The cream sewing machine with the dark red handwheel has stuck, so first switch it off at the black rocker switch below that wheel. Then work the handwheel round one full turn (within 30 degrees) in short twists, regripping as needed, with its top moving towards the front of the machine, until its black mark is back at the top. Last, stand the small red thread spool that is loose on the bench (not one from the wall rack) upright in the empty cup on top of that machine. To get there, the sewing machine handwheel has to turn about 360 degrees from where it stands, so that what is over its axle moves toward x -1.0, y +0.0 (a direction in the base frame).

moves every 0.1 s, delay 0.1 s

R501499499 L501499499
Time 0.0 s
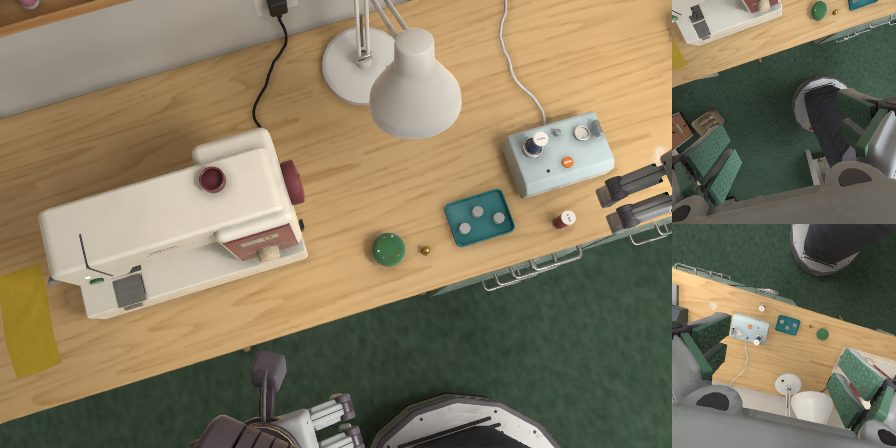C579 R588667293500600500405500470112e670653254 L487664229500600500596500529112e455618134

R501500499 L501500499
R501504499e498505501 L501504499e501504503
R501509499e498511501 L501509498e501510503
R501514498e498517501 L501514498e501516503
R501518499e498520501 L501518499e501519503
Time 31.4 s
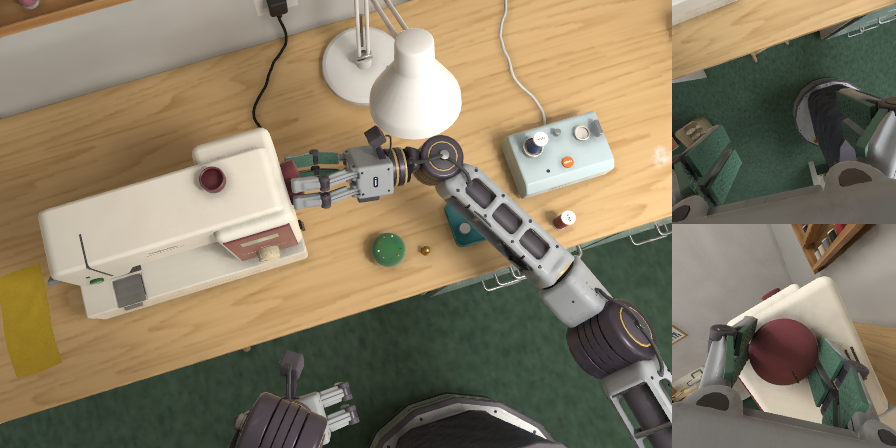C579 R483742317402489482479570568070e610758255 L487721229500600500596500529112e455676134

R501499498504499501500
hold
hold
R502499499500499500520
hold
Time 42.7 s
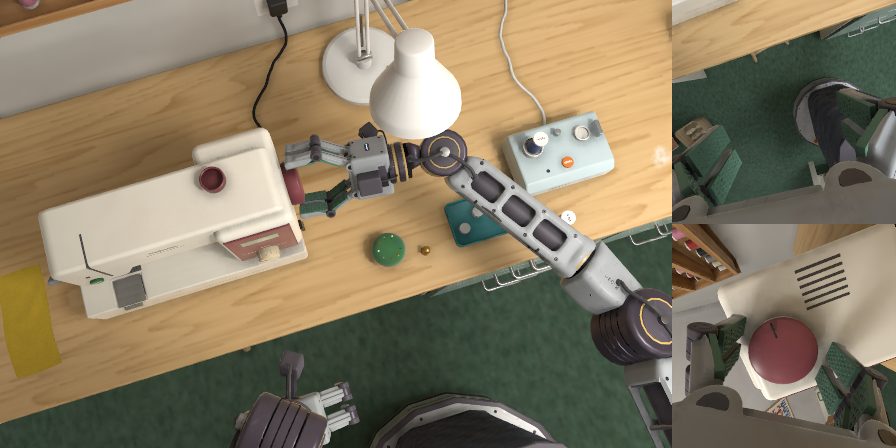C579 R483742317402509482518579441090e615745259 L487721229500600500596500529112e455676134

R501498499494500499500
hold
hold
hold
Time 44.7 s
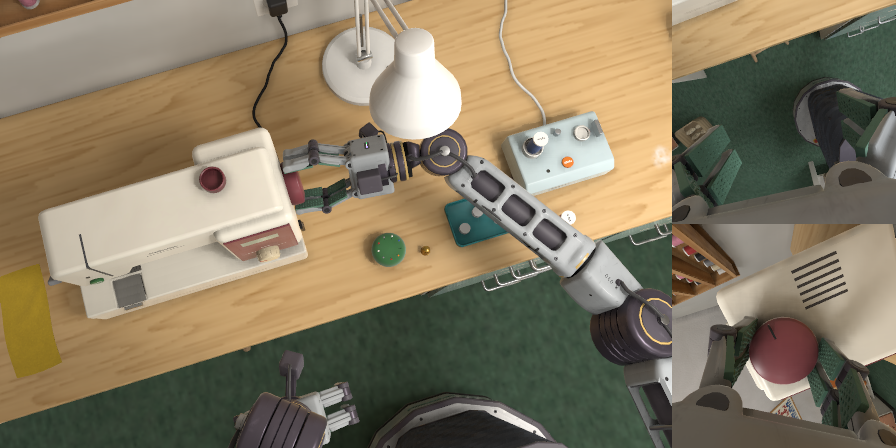C579 R483742317402509483518578440069e615744259 L487721229500600500596500529112e455676134

R502499498512499503500
R502499498513500503500
R502499498514500504500
R502499498515500504500
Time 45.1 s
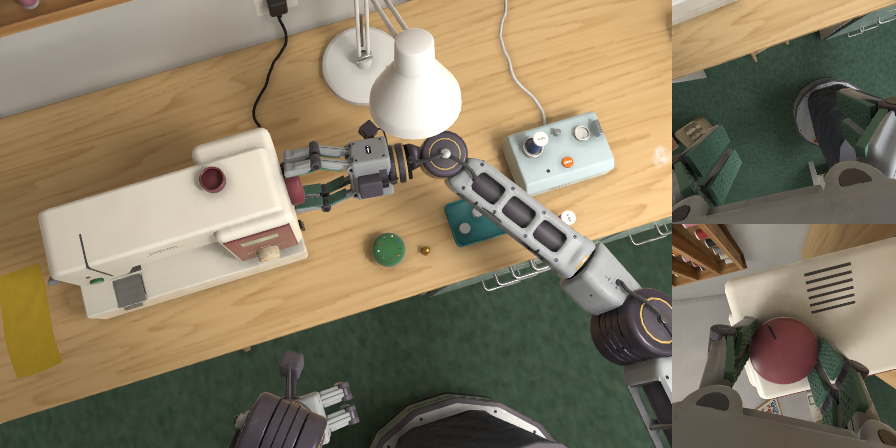C579 R483742317402507484514588454069e615746259 L487721229500600500596500529112e455676134

R503499498516500504500
R503500498517500505500
R503499498518500505500
R503499498519500505500
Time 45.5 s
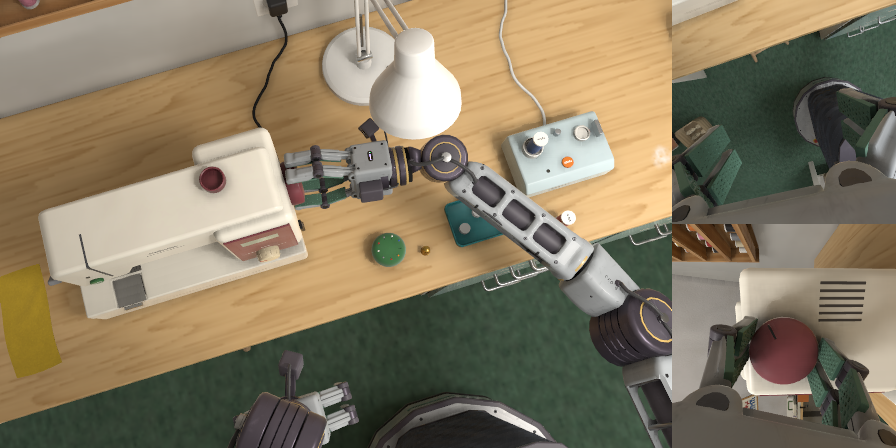C579 R483742317401503485507597476069e616749259 L487721229500600500596500530112e455676134

R503499498519500505500
R503498497519500505500
R503498498519500505500
R503498498520500505500
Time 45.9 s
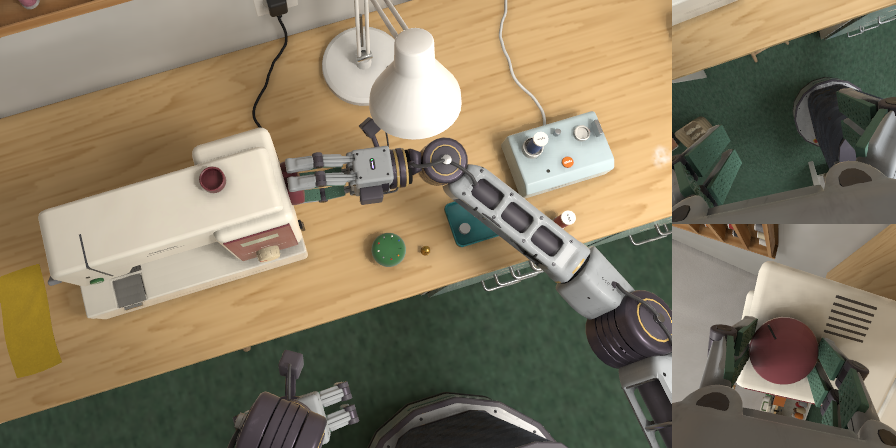C579 R483742317401499486499600502069e616753258 L487721229500600500596500529112e455676134

R503498497520500505500
R503498497519500505500
R503498497518500505500
R503498497518500505500
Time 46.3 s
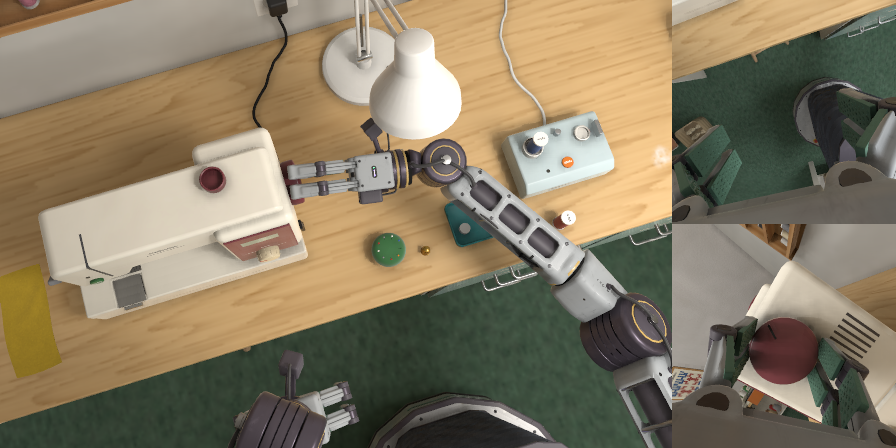C579 R483742317401494485490595529069e615756257 L487721229500600500596500529112e455676134

R502498497517500504500
R502498497516500504500
R502498497515500504500
R502498497514500503500
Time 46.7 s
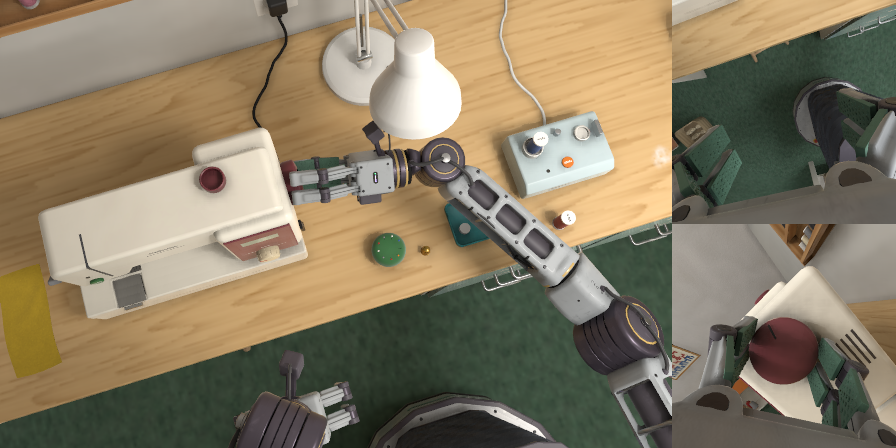C579 R483742317402491483484585550069e613758256 L487721229500600500596500529112e455676134

R502498497513500503500
R502498497512500503500
R501498497510500502500
R501498497508500501500
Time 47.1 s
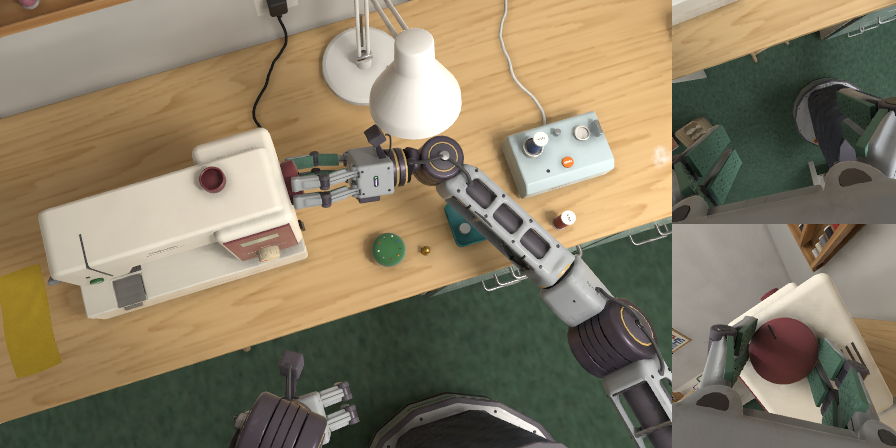C579 R483742317402489482479574564069e611758255 L487721229500600500596500529112e455676134

hold
R501498497502500500500
hold
hold
R502498498500500500500
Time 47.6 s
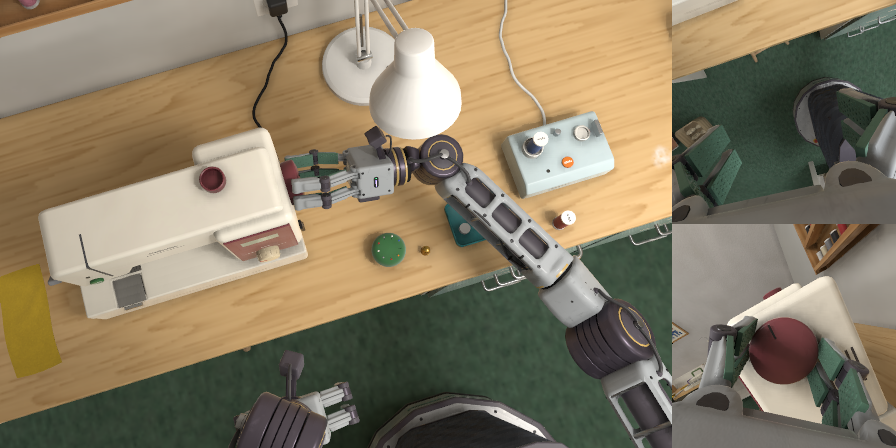C579 R483742317403488481478571567069e609758255 L487721229500600500596500529112e455676134

hold
hold
hold
R501498498500500500524
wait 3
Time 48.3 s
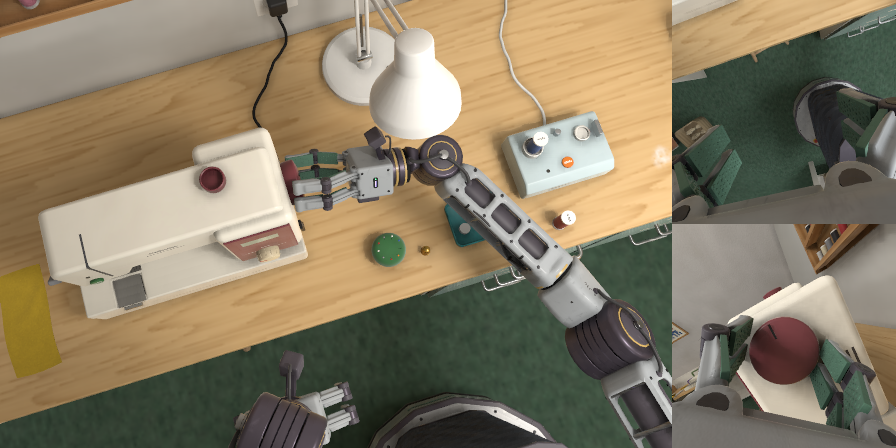C579 R483742317403488481478571567085e609758254 L487721229500600500596500529112e455676134

hold
hold
R506498499
R511499500
R514500501
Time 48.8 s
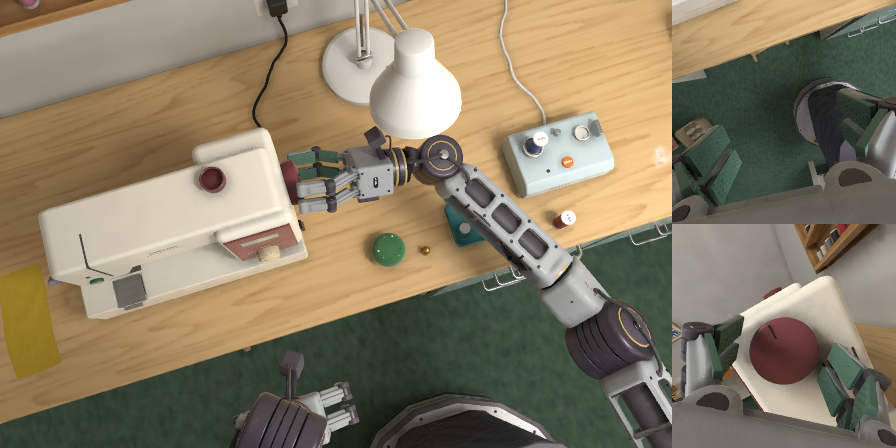C579 R484742317403488481478571567094e610758255 L487721229500600500596500529112e455676134

R515500501
R516500500
R519500500501500500500
R521500499502501499500
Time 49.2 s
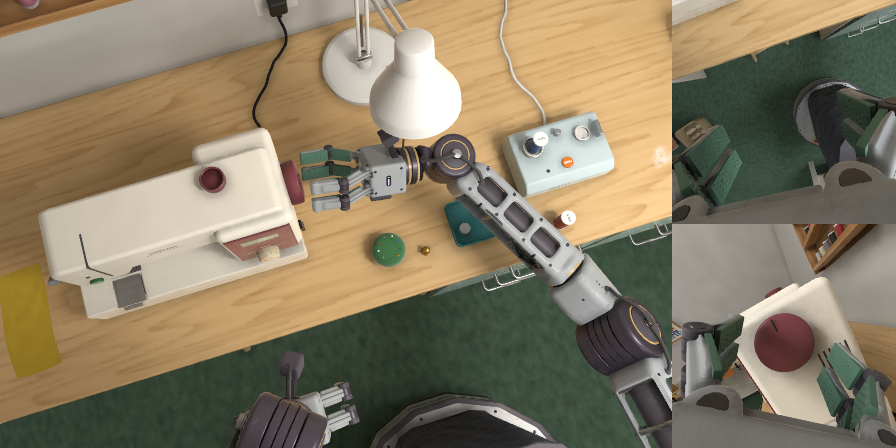C579 R489743318402489481479571567094e615761256 L487721229500600500596500529112e455676134

R523502499502502498500
R525503497503503497500
R529503495504504496500
R532504493504505496500
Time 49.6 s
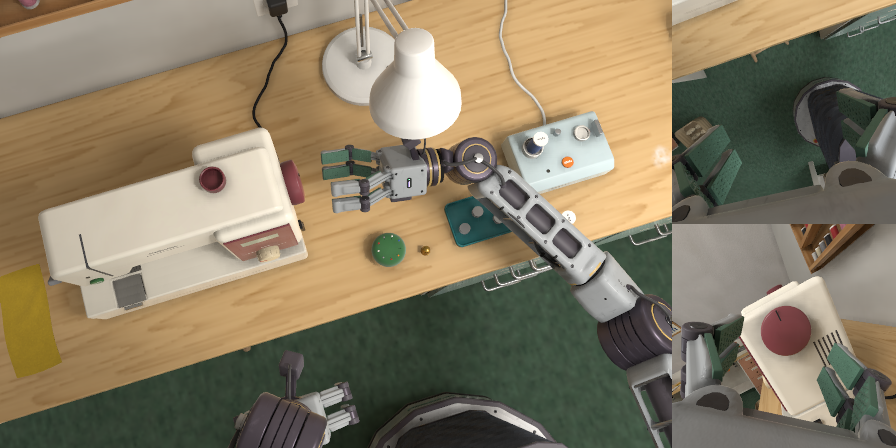C579 R498744318402492484483569570094e627765258 L487721229500600500596500529112e455676134

R534505493504505496500
R536506493504504496500
R537505492504504496500
R539505491505505496500
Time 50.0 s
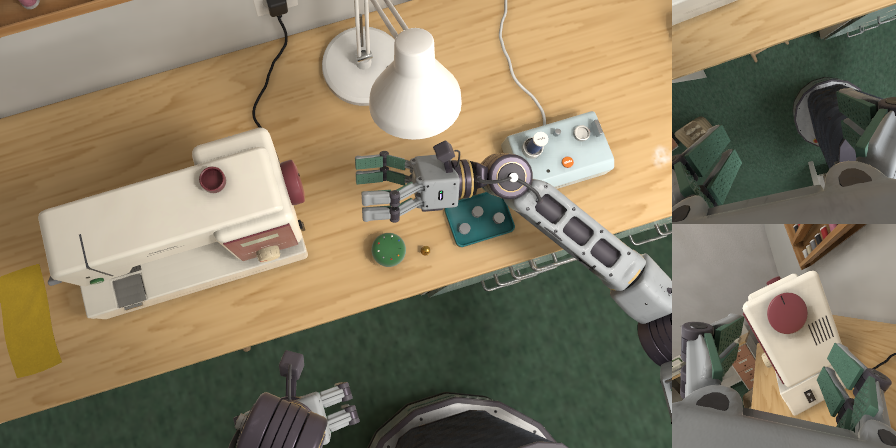C579 R512747315400499491492566575094e646768258 L487721229500600500596500529112e455676134

R540506489505505495500
R542507488505505495500
R544507488505505495500
R545508489505505495500
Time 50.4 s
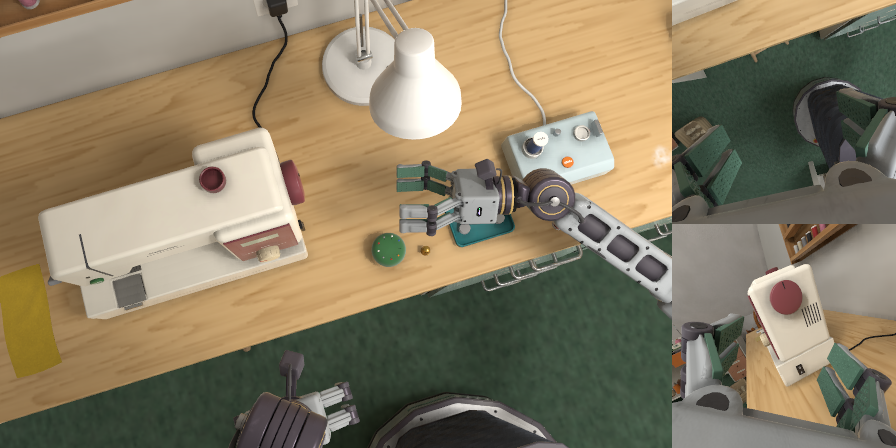C579 R528750311400506499503560580094e666767254 L487721229500600500596500529112e455676134

R545508489505505495496
R545510488505506494500
R546512488505506494491
R546511489506506495500
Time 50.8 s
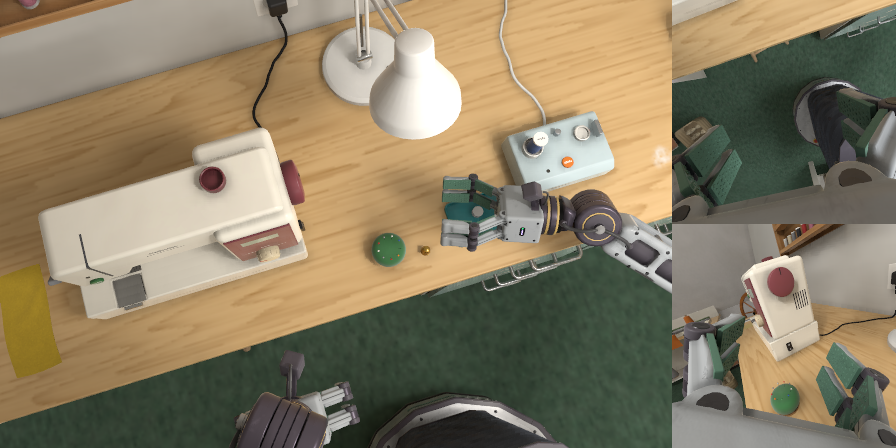C579 R547754307401513509515554583089e686763246 L487721229500600500596500529112e455676134

R546512491506506495496
R545510492505505494500
R544509493505505494496
R542508494505506494500
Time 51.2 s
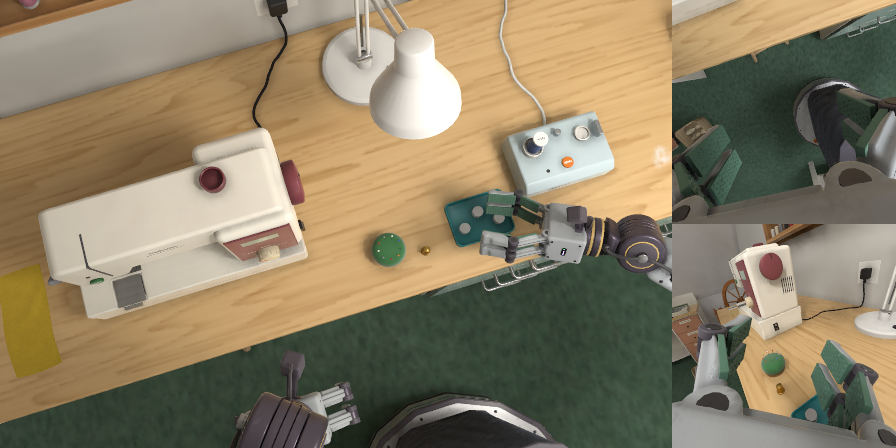C579 R566759303404519519526545585080e703758234 L487721229500600500596500529112e455676134

R541508495506506495495
R539508497506506495500
R538509499505506494496
R536508500505506494500
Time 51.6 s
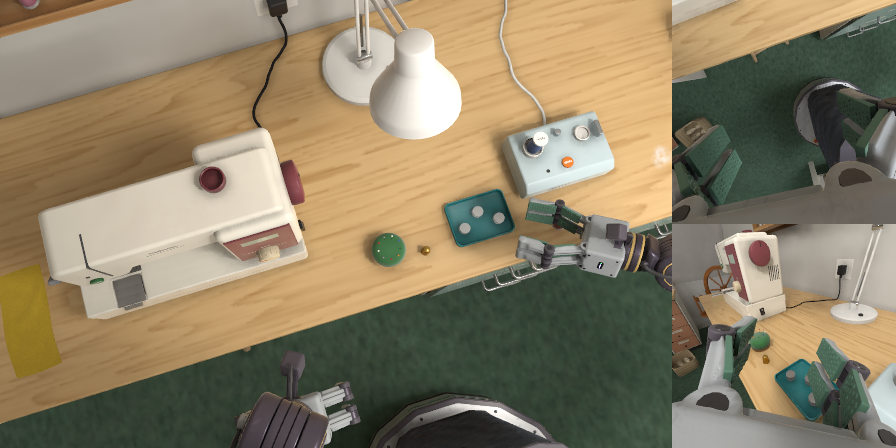C579 R583764302408525529537536586071e715750222 L487721229500600500596500529112e455676134

R534507499505506495496
R530507499505505495500
R528507499505505495495
R524506500504505495500
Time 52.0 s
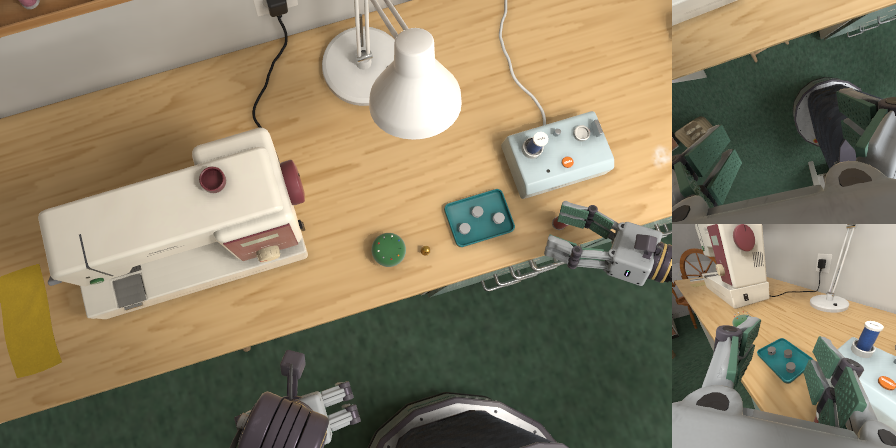C579 R597767302413529539547527584063e722741211 L487721229500600500596500529112e455676134

R522506502504506495500
R520506503504505495500
R518506502505505496500
R515505503504505496500
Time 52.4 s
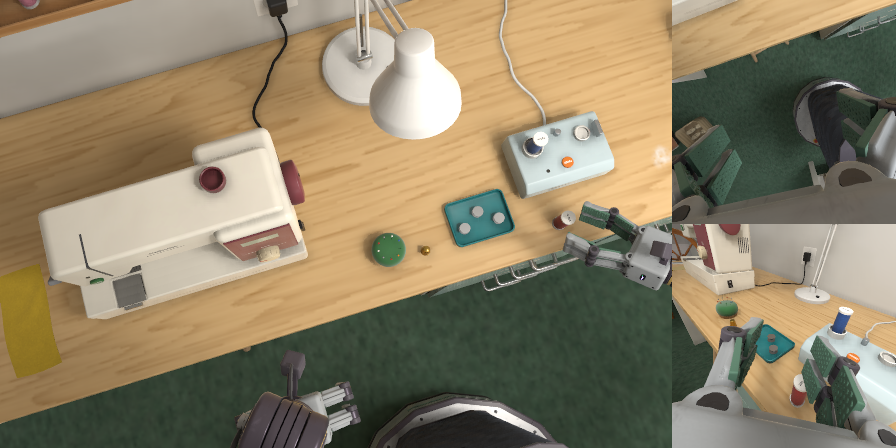C579 R607770303418532548555518582058e724735205 L487721229500600500596500529112e455676134

R512505503504505496500
R509505503504505496500
R507505502503504496500
R506504501503503497500e500497500
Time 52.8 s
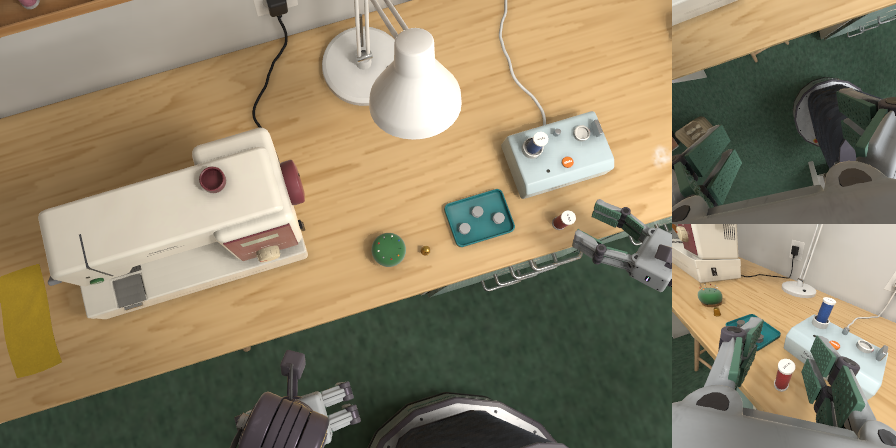C579 R612773305424533555561510578058e725731203 L487721229500600500596500529112e455676134

R505503501503503497500e500499500 Le501500502
R502502500502503498500e500500501
R501501500502502498500
R501503500502502498500
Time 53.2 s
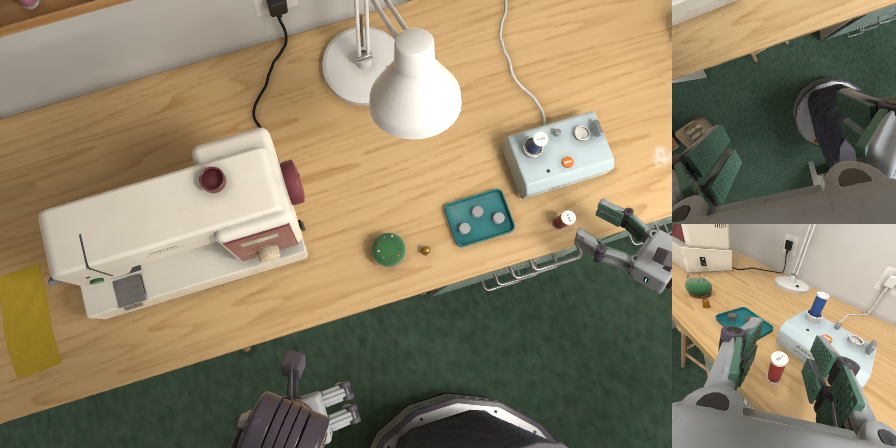C579 R614775306427534560565504576058e725730203 L487721229500600500596500529112e456676134

R500502501502502498500
R500501500502502499500
R499501500501502499500
hold
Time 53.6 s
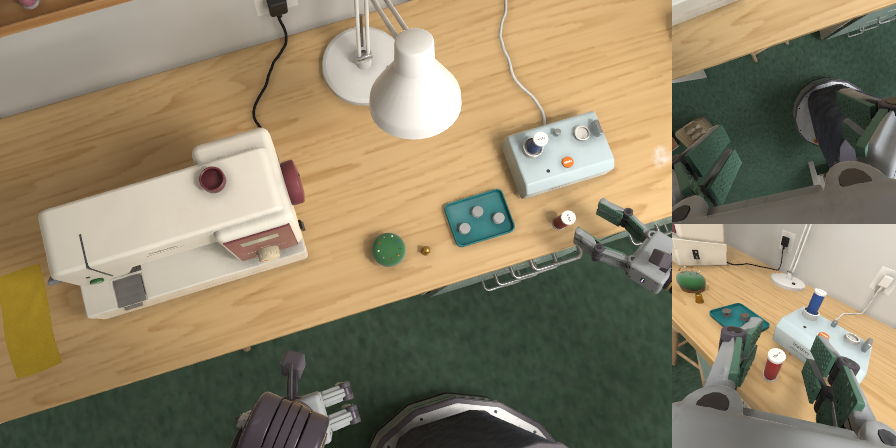C579 R614777306430534562567501575058e725732203 L487721229500600500596500529112e456676134

hold
hold
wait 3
R498499498
hold
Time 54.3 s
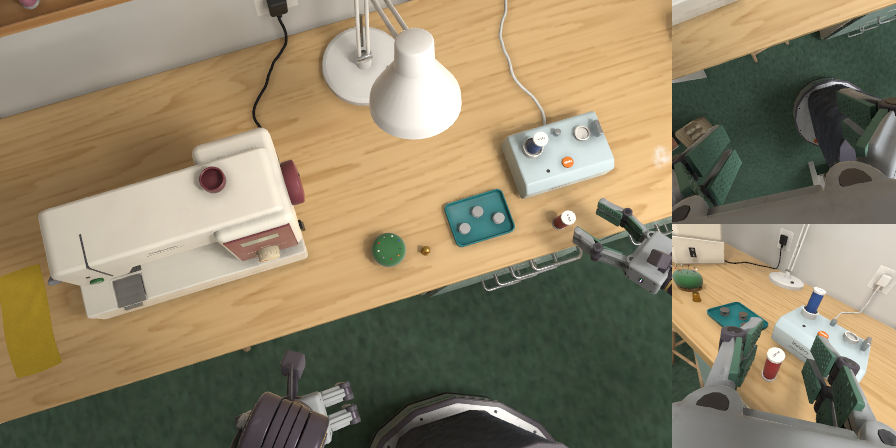C579 R614777307431535563567500574058e725733203 L487721229500600500596500529112e456676134

R498498499
R499498499
hold
hold
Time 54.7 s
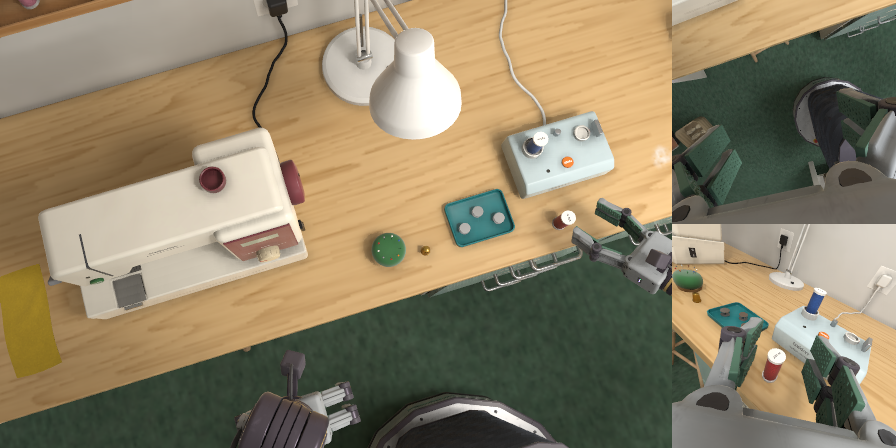C579 R613777306431535563567500574058e725733203 L487721229500600500596500529112e456676134

R499501499
R498505500
R496507501
R495509501
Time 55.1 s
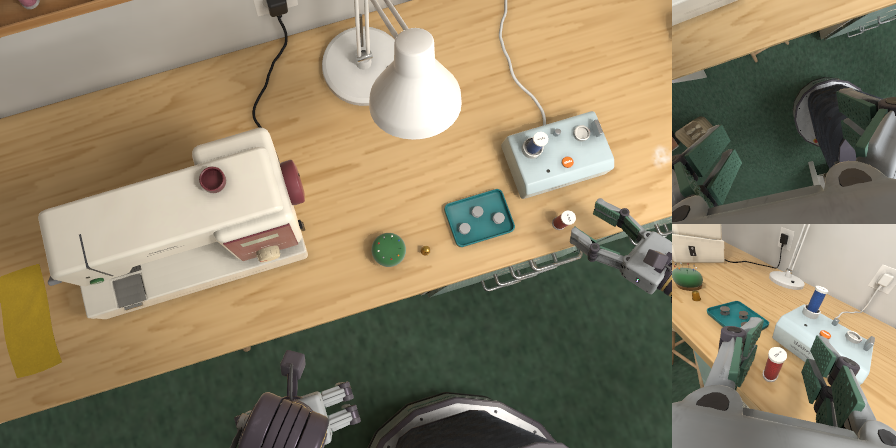C579 R613779307430535563567500574058e725734204 L487721229500600500596500529112e456676134

R495509501
R495509502
R495509502
R495509502
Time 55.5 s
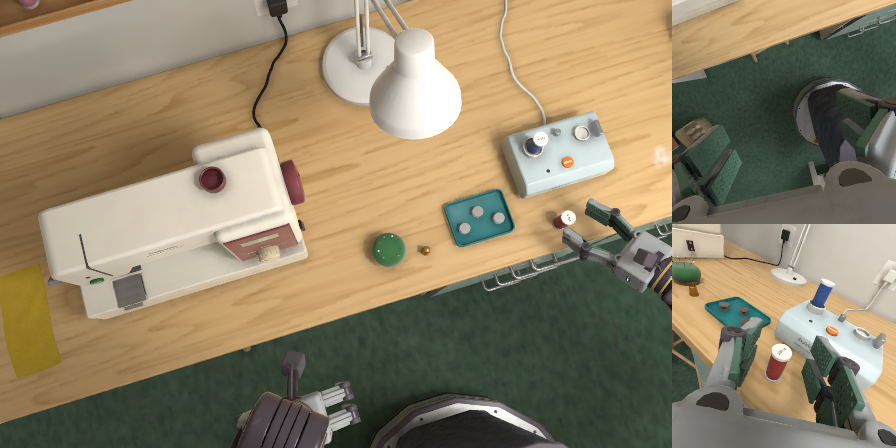C579 R611783308430534563567500574058e724737206 L487721229500600500596500529112e456676134

R495508502
R496507503
R496506503
R496506503
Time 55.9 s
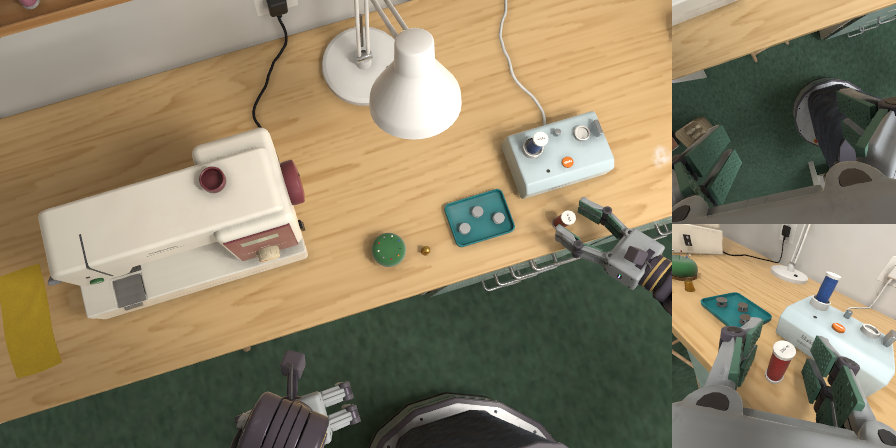C579 R609787310430534563567500574058e723741209 L487721229500600500596500529112e456676134

R496504503
R496503502
R496502501
R497501501
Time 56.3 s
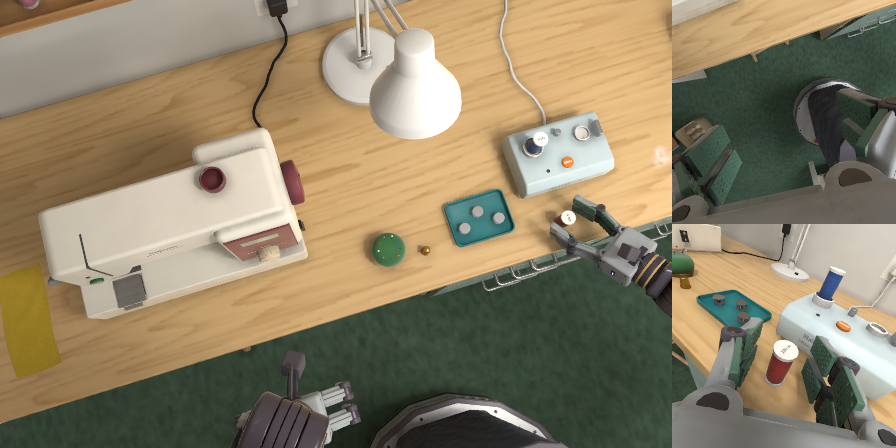C579 R607789311430535563567500574058e722743211 L487721229500600500596500529112e456676134

hold
R500499499
hold
hold
R499499498501500500460
